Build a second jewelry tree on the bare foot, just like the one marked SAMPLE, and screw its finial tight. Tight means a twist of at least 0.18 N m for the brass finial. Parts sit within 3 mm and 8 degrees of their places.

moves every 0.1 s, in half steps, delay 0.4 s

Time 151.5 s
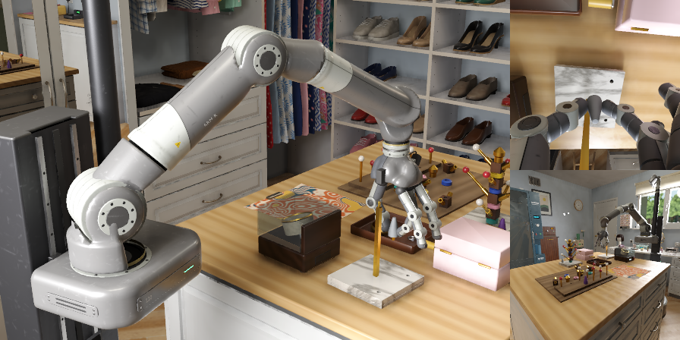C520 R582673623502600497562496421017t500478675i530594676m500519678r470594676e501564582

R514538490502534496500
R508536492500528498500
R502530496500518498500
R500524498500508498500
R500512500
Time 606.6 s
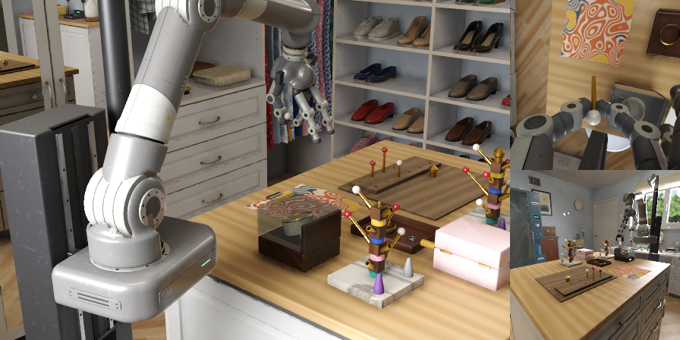C520 R523624681494596527573523435003t500484676i530607670m500510678r470608670e467537589

R529530404514528504500i500498501r500498501
R527536404514528504500t500504499i500500499
R527540406514530504500i500502499r500501499
R525546410514530504500
R523550412514528504500
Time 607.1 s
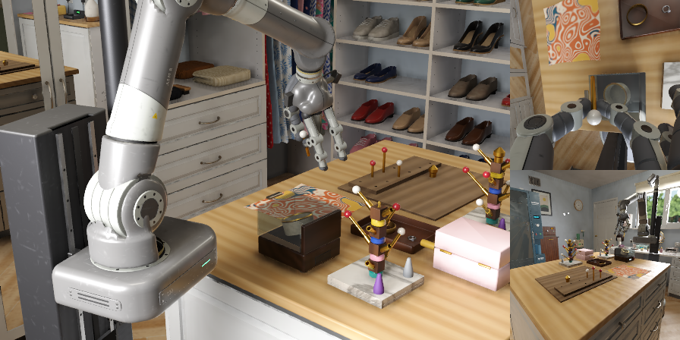C520 R531629657499592540555534424003t500484676i530605672m500510678r470605671e461529570

R525552412514530504500
R525556414514530504500
R523560418514528504500
R523564420514528504500
R522568422512528504500
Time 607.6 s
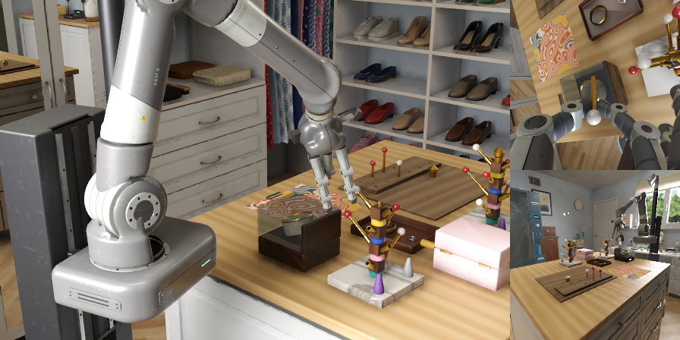C520 R539644629509584553527549417003t500484676i530607670m500510678r470606670e459527561

R522568426512526504500
R522570432512524502500t500505498m500492497e560520510
R520568440510522502500t500506498i500498501m500491497r500497502
R516558456508518502500i500496502m500490496r500494503
R514544470506514500500t500507497i500495503m500489495r500492504
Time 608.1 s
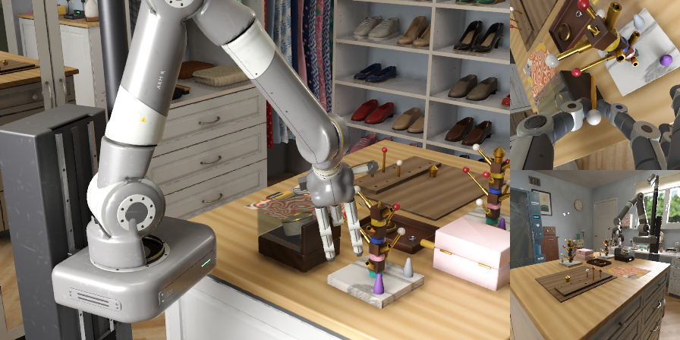C520 R545660610519578559506559420003t500484676i530607670m500510678r470606670e469529560

R512528490504508500500t500506498i500494503m500490496r500493504
R510516504t500505498i500494503m500491496r500495503
R506506508i500497501m500493497r500498501
Rt500504499i500501499r500503498
Ri500505497r500507497
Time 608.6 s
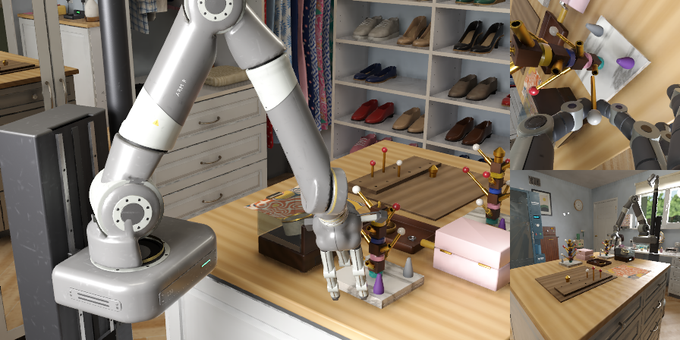C520 R550674600527574562494565424002t500484676i530602673m500510678r470599674e484536562

Ri500506497r500508496
R500500498i500506497m500493497r500506497
R496498496500504500500
R492494494502508500500
R488490492506514500500
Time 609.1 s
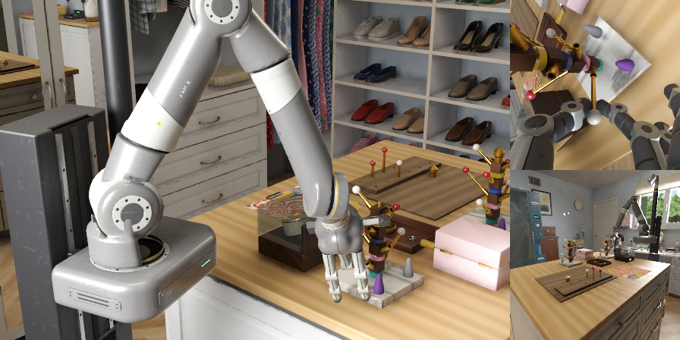C520 R550675601527574562493565424003t500484676i530603672m500510678r470603672e485536562

R488490490508520502500
R494496496508520502500i500501499r500501499
R502506506508518500500
R508512510
R508512510502504500500
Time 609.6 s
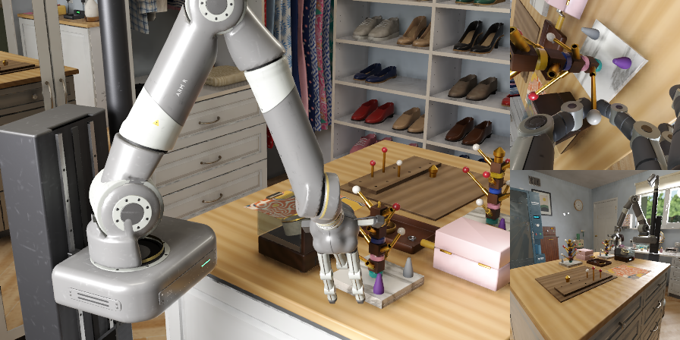C520 R548673599533572561485568428003t500484676i530606671m500510678r470606671e482535561

R506506504
hold
R500498500
hold
hold
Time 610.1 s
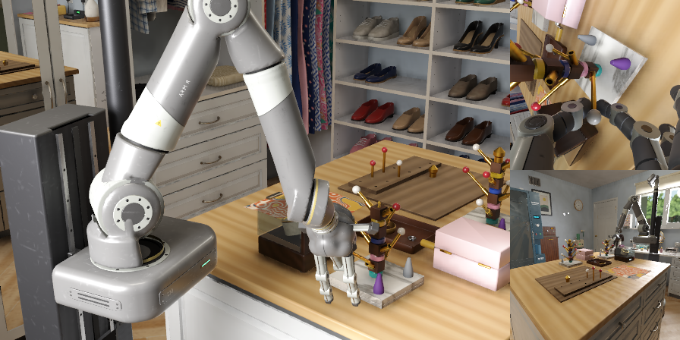C520 R550675601538570561479571432003t500484676i530607670m500510678r470607670e485536563

R498502502502502498500
R498502502504502498500
R498502500504502498500
hold
hold
hold
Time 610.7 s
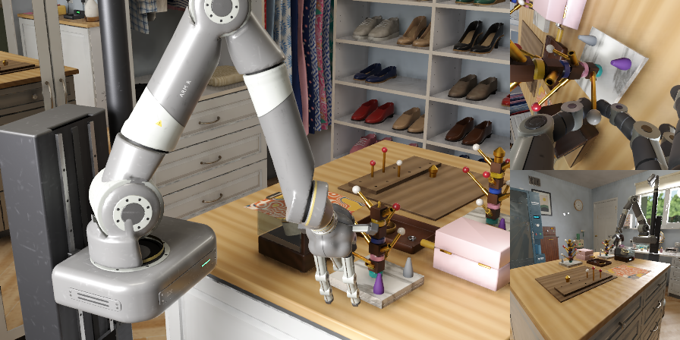C520 R550675601539569561479572433003t500484676i530607670m500510678r470607670e485537563

R504500500500494502500
R508500498500492502500
R508504498500494502500
R506506504
R504504506
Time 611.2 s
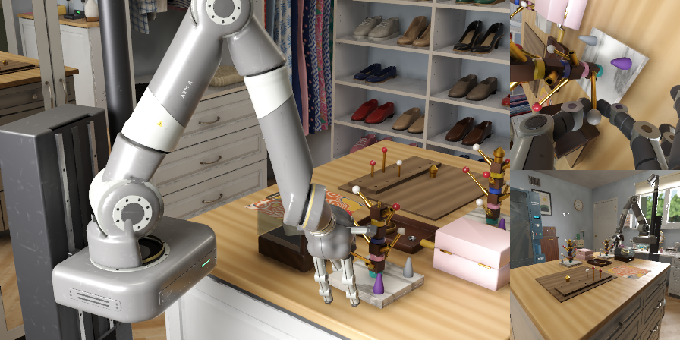C520 R550675601538568563480572434003t500484676i530607670m500510678r470607670e486537563

R502504504
R502504504
R504504504
hold
hold
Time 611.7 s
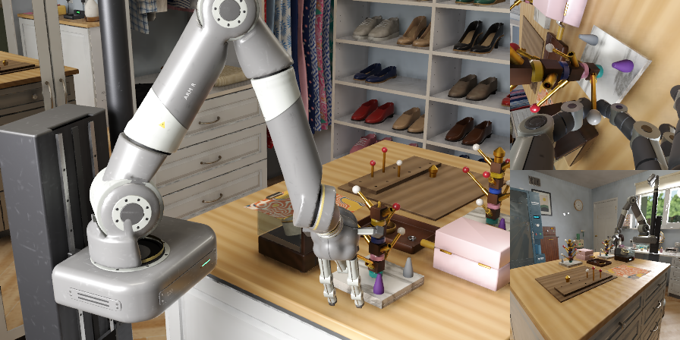C520 R552677602536568563481572433003t500484676i530607670m500510678r470607670e488538563

hold
R500502506500504498500
R502508512498508498500
R504512516498510498500
R504512514496510496500
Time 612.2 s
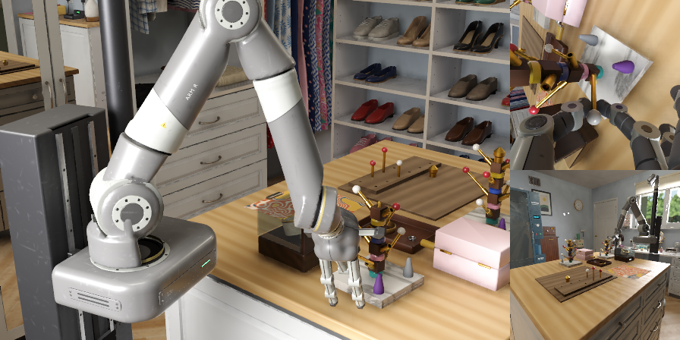C520 R552677602537568563481572434003t500484676i530607670m500510678r470607670e489539563

R504508510
R502504506498504498500
hold
hold
hold
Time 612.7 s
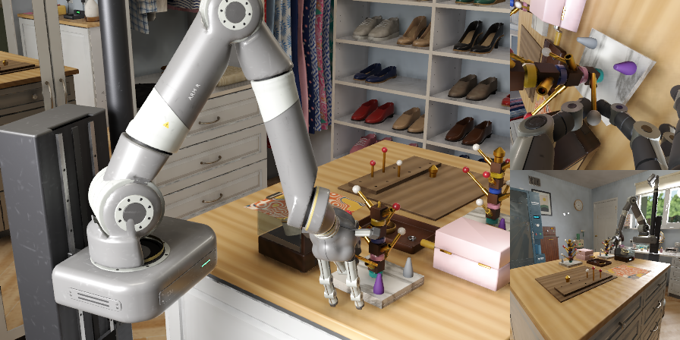C520 R553680606542569559478571433003t500484676i530607670m500510678r470607670e489540568

R498490490502496502500
R496482478504490506500
R494478472508484510500
R492480474508482512500
R492486480508482512500t500505498i500498501m500492497r500498501
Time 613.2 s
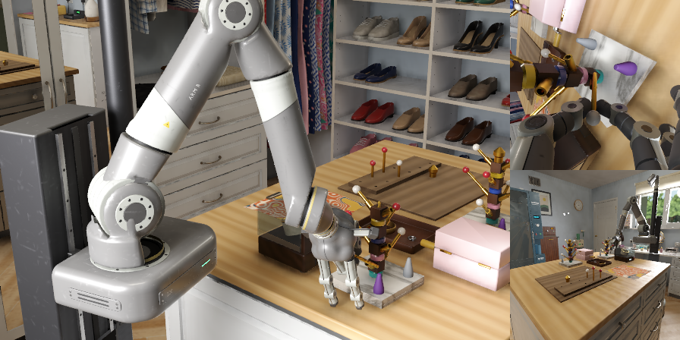C520 R553679605541569560478571433003t500484676i530607670m500510678r470607670e489539567

R490490488508482512500t500506497i500495503m500491496r500496503
R494498496508482510500t500507497i500493504m500490496r500493504
R496502502506486508500t500507497i500493504m500488495r500492504
Rt500506498i500493504m500489496r500494503
R500500500500498502500t500504499i500497502m500493497
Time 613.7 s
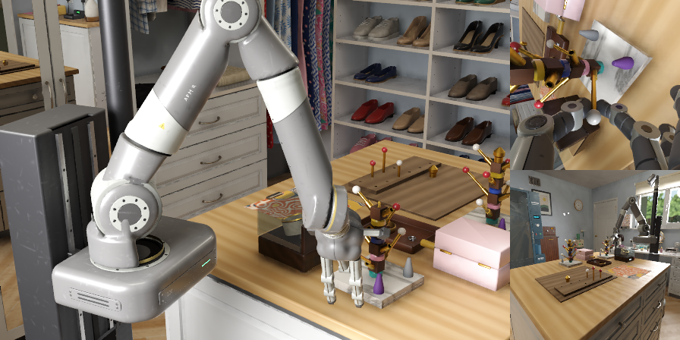C520 R551675600526568569480574435002t500484676i530605671m500510678r470605671e490539559

Rt500503499i500502499m500494498r500503499
Ri500506497r500506497
R500500502i500507496r500507496
R496502506494512496500i500506497
R492502510486524492500
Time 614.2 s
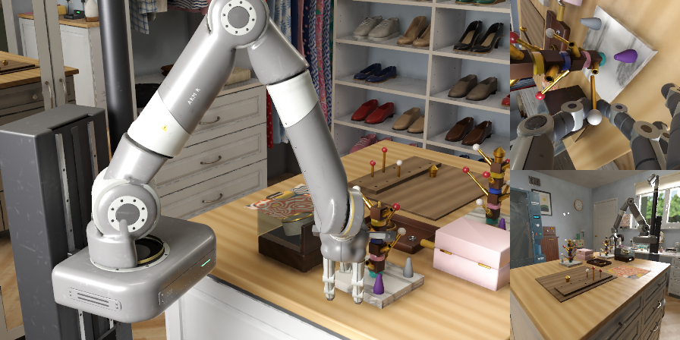C520 R550675600518567572482574436003t500484676i530599674m500510678r470600674e493541559

R492500508488518494500t500504498m500493497r500502499
Rt500505498i500499500m500491496r500499500
R504504500t500504498i500498501m500493497r500498501
R506506504t500504499i500499500r500499500
R504504506i500501499r500502499
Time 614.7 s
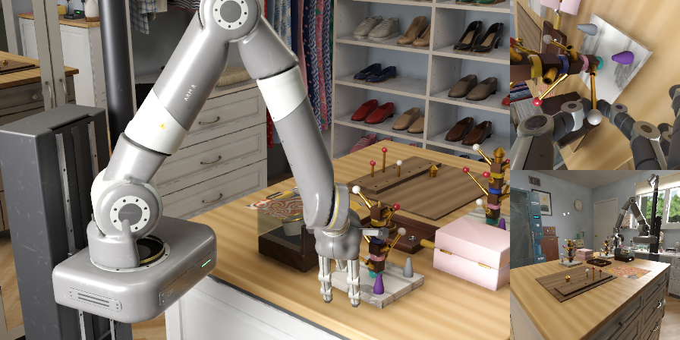C520 R549675602528571565477571433003t500484676i530606671m500510679r470605671e488537561

R504504506i500502499
R506504504
R504504504
hold
hold
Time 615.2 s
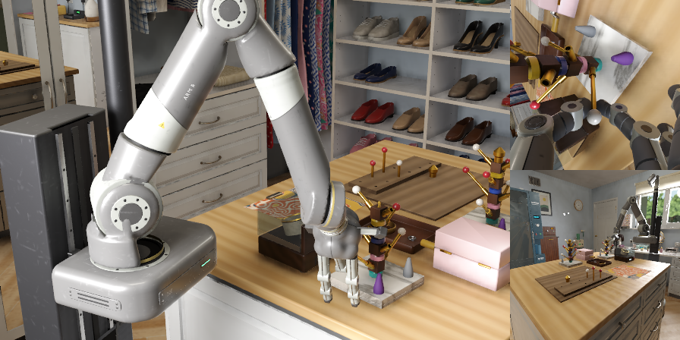C520 R550677603529571565477571433002t500484676i530605671m500510678r470606670e489538562

R500500498
hold
R500500500
hold
R502502502
R506506506500502500500
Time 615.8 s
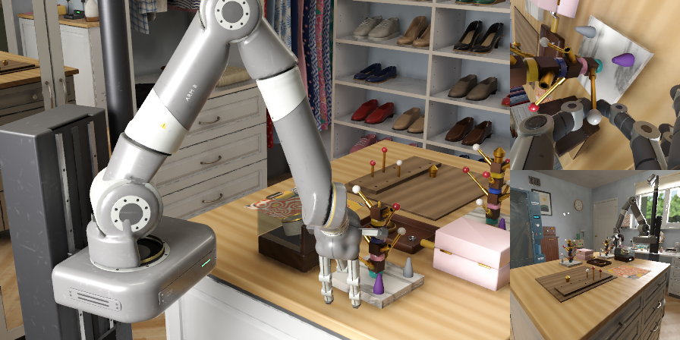C520 R551677603529571565477571433002t500484676i530607670m500510678r470606670e489539562

R508508508
R510510510
R510508508
R508506506
R504504502
Rr500501500
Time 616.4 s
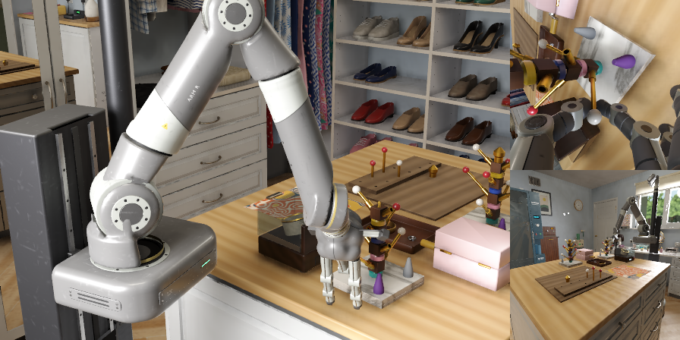C520 R552679604529571564476570433002t500484676i530607670m500510678r470606670e491540564

Rt500505498i500498501m500492497r500499501
Rt500506497i500496502m500491496r500496502
Rt500507497i500494503m500490496r500494503
Ri500493504m500489495r500493504
Rt500506498i500493504m500490496r500493504
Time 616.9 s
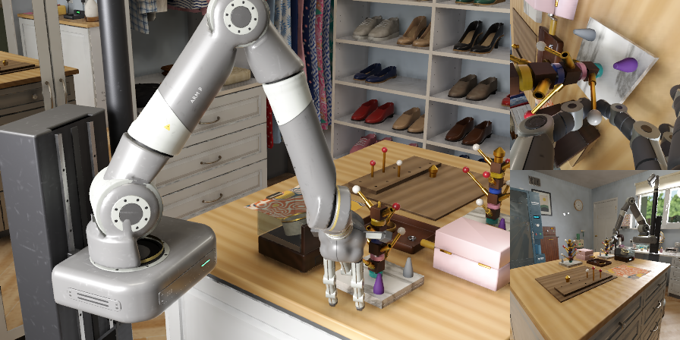C520 R554680605529571564476571433002t500484676i530606671m500509678r470607670e493541564

Ri500494503m500489495r500494503
R500500502500498500500t500503499i500499500m500494498r500499500
Rt500501500i500504498m500500501r500504498
Rt500499500m500502500
Rt500497500m500503500
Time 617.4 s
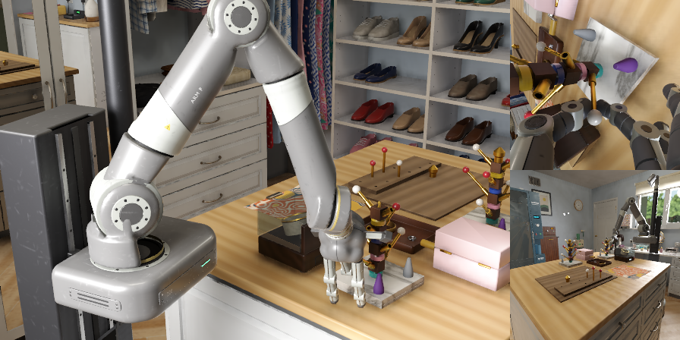C520 R554680605529571564476571433001t500485676i530598675m500509678r470598675e493541564

Rt500495500m500503499
Rt500491500i500507496m500510500r500507496
Rt500490500i500515491m500512500r500515491
Rt500493500i500516489r500516489
Ri500514490r500514490
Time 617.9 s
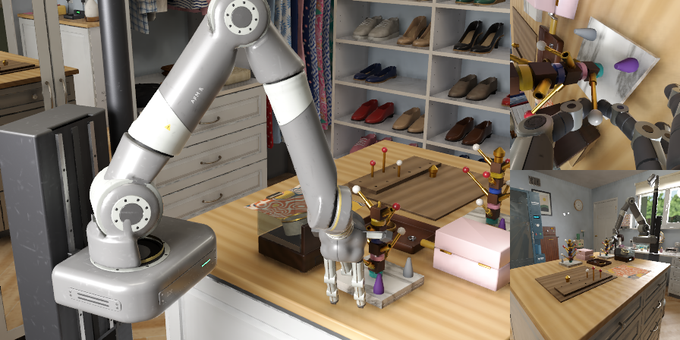C520 R554680606529571565477571433007t500482676i530601673m500512678r470601673e493541564

Ri500506495r500506495
Ri500504496r500510492
Ri500505496r500505495
Rr500504496
Ri500504497r500502498
